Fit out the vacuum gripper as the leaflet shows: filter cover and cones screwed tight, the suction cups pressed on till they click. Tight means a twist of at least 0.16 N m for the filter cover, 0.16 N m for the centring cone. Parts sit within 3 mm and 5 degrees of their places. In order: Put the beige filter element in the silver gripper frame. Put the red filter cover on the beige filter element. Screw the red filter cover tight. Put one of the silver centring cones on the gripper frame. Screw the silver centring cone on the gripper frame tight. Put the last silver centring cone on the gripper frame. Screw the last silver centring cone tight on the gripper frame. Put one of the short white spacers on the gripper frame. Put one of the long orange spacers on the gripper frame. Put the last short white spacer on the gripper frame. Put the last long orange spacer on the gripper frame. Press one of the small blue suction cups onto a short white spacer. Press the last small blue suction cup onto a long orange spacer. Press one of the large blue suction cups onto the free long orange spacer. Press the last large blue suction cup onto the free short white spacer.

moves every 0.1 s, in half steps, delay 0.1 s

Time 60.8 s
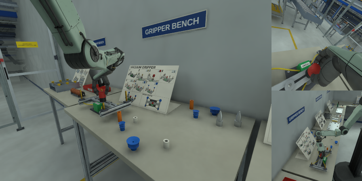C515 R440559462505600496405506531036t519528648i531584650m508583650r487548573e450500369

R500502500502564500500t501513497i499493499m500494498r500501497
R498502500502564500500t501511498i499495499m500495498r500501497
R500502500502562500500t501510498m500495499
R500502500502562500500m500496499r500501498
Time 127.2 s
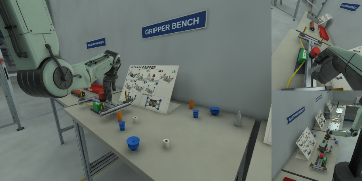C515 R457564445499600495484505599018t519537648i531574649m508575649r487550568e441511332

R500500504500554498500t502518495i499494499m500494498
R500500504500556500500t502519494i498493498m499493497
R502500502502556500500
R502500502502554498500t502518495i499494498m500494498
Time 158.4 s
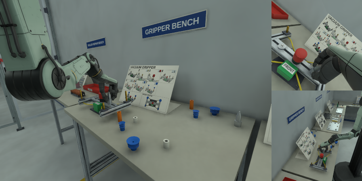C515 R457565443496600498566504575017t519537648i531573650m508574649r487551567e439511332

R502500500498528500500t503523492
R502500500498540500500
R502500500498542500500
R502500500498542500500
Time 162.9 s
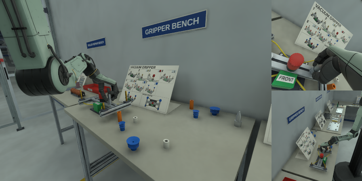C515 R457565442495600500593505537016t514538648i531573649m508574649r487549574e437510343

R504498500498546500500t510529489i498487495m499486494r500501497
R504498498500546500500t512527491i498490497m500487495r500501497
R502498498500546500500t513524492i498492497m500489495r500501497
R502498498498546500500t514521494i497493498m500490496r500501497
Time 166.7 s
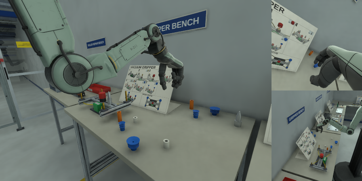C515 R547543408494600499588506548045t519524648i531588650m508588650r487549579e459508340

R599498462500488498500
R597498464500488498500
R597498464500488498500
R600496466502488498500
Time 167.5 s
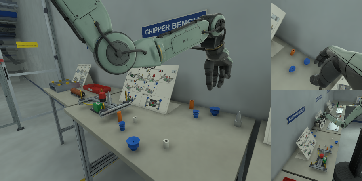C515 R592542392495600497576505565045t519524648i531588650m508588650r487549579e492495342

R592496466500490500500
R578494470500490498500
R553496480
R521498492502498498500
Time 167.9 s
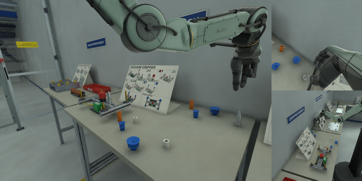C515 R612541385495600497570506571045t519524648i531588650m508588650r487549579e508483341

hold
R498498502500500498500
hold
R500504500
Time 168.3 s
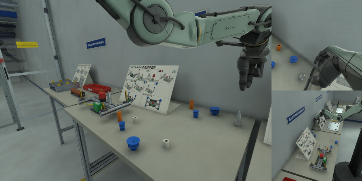C515 R612541385496600497570505572045t519524648i531588650m508588650r487549579e508483340

R500518500e498518500
R500532500e500534500
R498544500e500542500
R500548502e500540500
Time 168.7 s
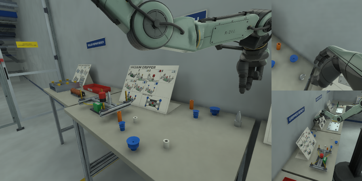C515 R612546385496600497570505572045t519524648i531588650m508588650r487549579e508489340

R500546500e500540500
R500540500e500540500
R500538500e500540500
R498540500e500540500
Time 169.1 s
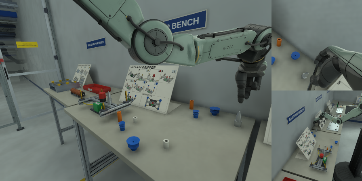C515 R612556385496600497570505572045t519524648i531588650m508588650r487549579e508498340

R498532500e500540500
R500518500e500532500
hold
hold
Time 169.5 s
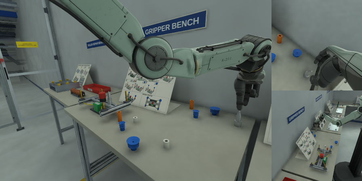C515 R612562385496600497570505572045t519524648i531588650m508588650r487549579e508504340

hold
hold
R500504500
R500526504
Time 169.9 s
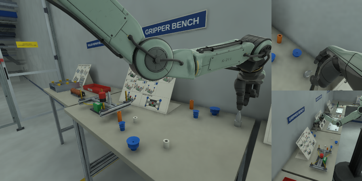C515 R612562385496600497570505572045t519524648i531588650m508588650r487549579e508504340

R500548506
R498566502
R500570500
R500564498
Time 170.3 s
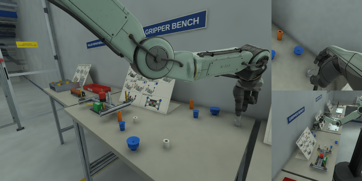C515 R612574386495600497570505572045t519524648i531588650m508588650r487549579e510502341

R500550500
R500528500
hold
hold
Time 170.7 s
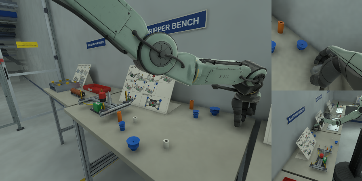C515 R613582386496600497570505572045t519524648i531588650m508588650r487549579e511501341

Ri500499500m500499500
Rt500504500i500495500m500495500
Rt500508500i500492500m500492500
Rt500510500i500490500m500490500
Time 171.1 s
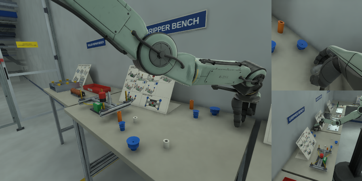C515 R613582386496600497570505572040t519526648i531585650m508585650r487549579e511501341

Rt500510500i500489500m500489500
Rt500509500i500495500m500495500
Rt500502500i500496500m500495500
Rt501502499i499497499m500498499
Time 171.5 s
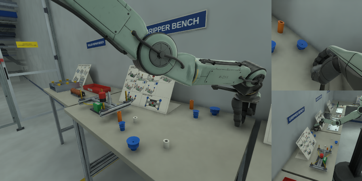C515 R613582386496600497570505572021t519536649i531576650m508576650r487549579e511501341

Rt501511496i499492497m500494497r500500497
Rt502521493i498489496m500491495
R500496500t502523493m500491496r500500496
R500480500t502523493i498488496m499490496r500500497
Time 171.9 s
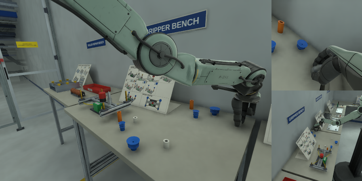C515 R613582386496600497570505572018t520537648i531574649m508573649r487549577e511501341

R500460500r500500497
R500438500r500500497
R500426500r500501497
R500428500
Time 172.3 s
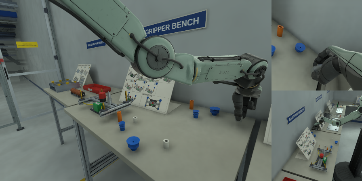C515 R613572386496600498570504571018t519537648i531574649m507573649r487549573e508504341

R498438500r500501497
R500462500
Rr500501497
hold
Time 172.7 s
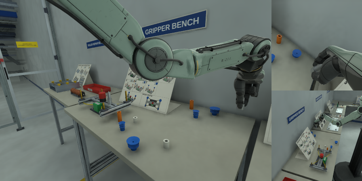C515 R613561386496600497570505571017t519537648i531574649m507573649r487550569e508504341

hold
R477496514500490500500
R450494530500480500500
R429490544500474500500
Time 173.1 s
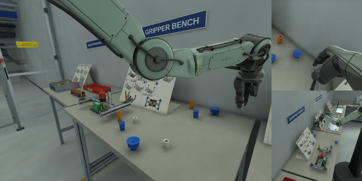C515 R609561388496600497566505575017t519537648i531574649m507573649r487551568e506506341

R416488551500468502500
R408486552500464502500
R406486552500464502500
R406488552500464502500
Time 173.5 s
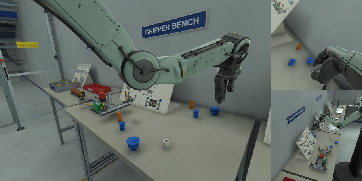C515 R591558399497600496546504589017t519537648i531574649m507573649r487551568e496513344

R404490554500462502500
R404490556500462502500
R404490558500464502500
R406488556500464502500
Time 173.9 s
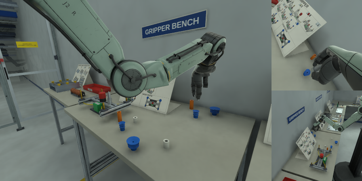C515 R570555412499600496519505598017t519537648i531574649m507573649r487551568e489517347

R408488554500464502500
R408488554498464504500
R406488554498464504500
R408490556500464502500
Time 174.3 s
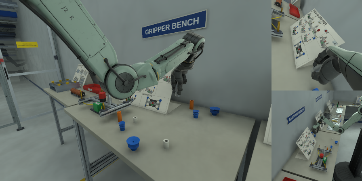C515 R549553425500600495492505600017t519537648i531574649m507573649r487551568e483518352

R408492556500464502500
R408492554500464502500
R408490552500464502500
R406490552500464502500
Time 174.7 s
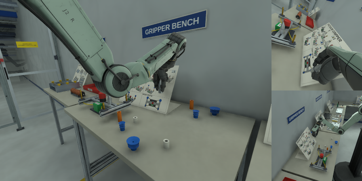C515 R528551437501600494465506593017t519537648i531574649m507573649r487551568e478518358

R404488552500464502500
R406490552500464502500
R408492554500464502500
R406490552500464502500
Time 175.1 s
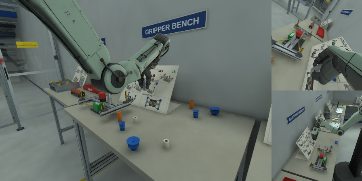C515 R506549449503600495440506580017t519537648i531574649m507573649r487551568e474517366

R404486550502466502500
R403486546502466502500
R403484540500464502500
R403486538500464502500
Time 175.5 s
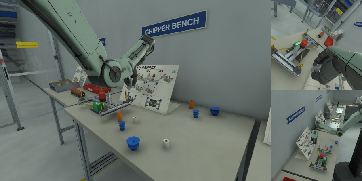C515 R484546460504600496421505561017t519537648i531574649m507573649r487551568e468514375

R405486538500464502500
R404490532500466502500
R402490530500466500500m500491497r500501499
R400488528500466500500
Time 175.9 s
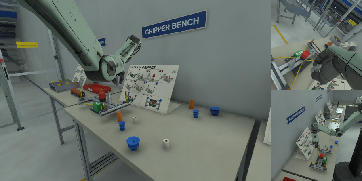C515 R462544468504600496407505537017t519537648i531574649m507573649r487551568e461510384

R402488528502466502500
R405494522500464502500
R413502517500464502500
R427514514500464502500
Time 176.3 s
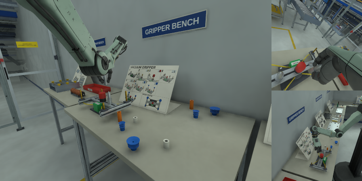C515 R439542474505600498401506510017t519537648i531574649m507573649r487552567e453504393

R441526513500464502500
R455536510502464502500
R464544507502464500500
R476550504500464500500
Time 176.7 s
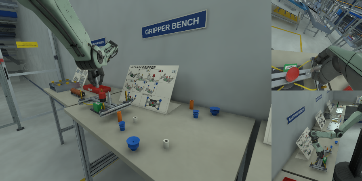C515 R426549476505600499402505482017t519537648i531574649m507573649r487552567e447498400

R486552503500466500500
R494544500502474500500
R498530498502482500500
R500514500500490500500
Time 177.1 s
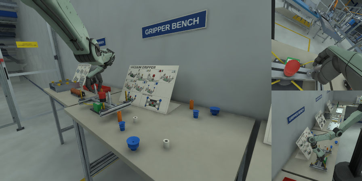C515 R423560476505600500409505460017t519537648i531574649m507573649r487552567e445491406

hold
R502500500
hold
hold
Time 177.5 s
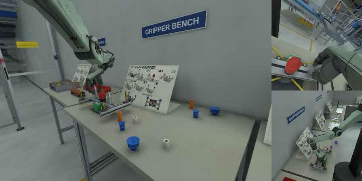C515 R423561475505600500410505457017t519537648i531574649m507573649r487552567e445489407

R500498500
hold
R500498502
hold
hold
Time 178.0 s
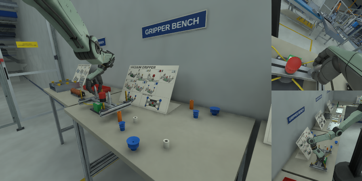C515 R423561476505600500410505457017t519537648i531574649m507573649r487552567e445489407

hold
R502506500
R502512500
R502516500
R502516500
